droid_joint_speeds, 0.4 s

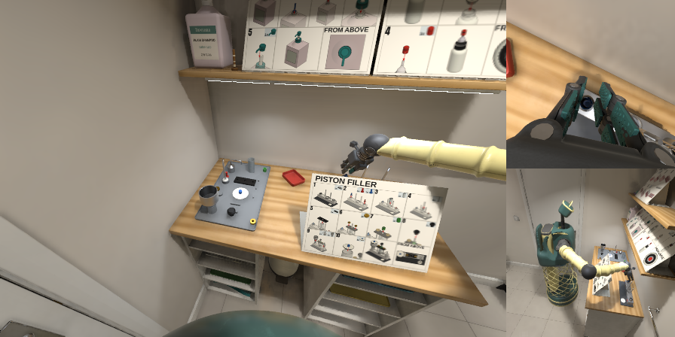R joints 122 62 47 101 81 50 43, 838 -464 118, 50 -2 -87, -3 -100 0, 25. Torso joints 631. Base. Camera 137 1 643, 79 2 -61, 3 -100 0

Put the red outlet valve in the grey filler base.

[-0.06, -0.14, 0.13, -0.04, 0.50, -0.08, -0.91, 0.75, 0.000, 0.000, 0.000, 0.000]
